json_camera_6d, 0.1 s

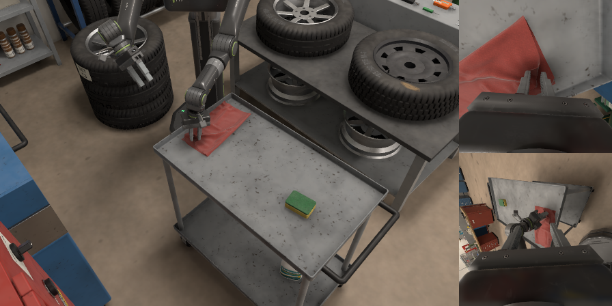R -316 -270 1478, 54 79 27, -61 15 78, 60. L -141 -66 1639, -7 69 72, -96 16 -24, 21. Camera 2001, -3 -66 -76
{"right": {"position": [-0.316, -0.270, 1.478], "rotation": [-0.575, 0.589, -0.569, -0.613, 0.150, 0.775], "gripper": 0.060}, "left": {"position": [-0.141, -0.066, 1.639], "rotation": [0.282, 0.702, -0.654, -0.957, 0.158, -0.243], "gripper": 0.021}}

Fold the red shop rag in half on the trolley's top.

{"right": {"position": [-0.316, -0.270, 1.478], "rotation": [-0.575, 0.588, -0.569, -0.614, 0.150, 0.775], "gripper": 0.060}, "left": {"position": [-0.141, -0.066, 1.639], "rotation": [0.281, 0.703, -0.654, -0.957, 0.157, -0.243], "gripper": 0.030}}
